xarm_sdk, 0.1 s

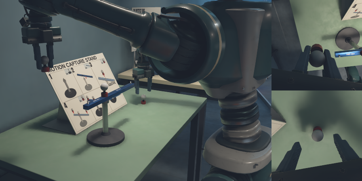R 575 -347 76, -1 0 -100, -26 -97 0, 70. L 520 267 320, 0 0 -100, -19 -98 0, 27. Base. Camera -262 786 507, 59 -75 -29, -79 -62 0
right.set_servo_cartesian([574.9, -347.3, 76.1, -179.9, 0.5, -15.0])
right.set_gripper_position(538)
left.set_servo_cartesian([519.9, 267.2, 320.2, 179.9, -0.2, -10.7])
left.set_gripper_position(210)
base.move(0.0, 0.0, 0.0)

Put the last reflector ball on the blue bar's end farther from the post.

right.set_servo_cartesian([576.0, -349.9, 74.5, -180.0, -0.2, -13.2])
left.set_servo_cartesian([519.7, 267.2, 320.2, 179.8, -0.2, -10.7])
left.set_gripper_position(135)
base.move(0.0, -0.1, 0.0)
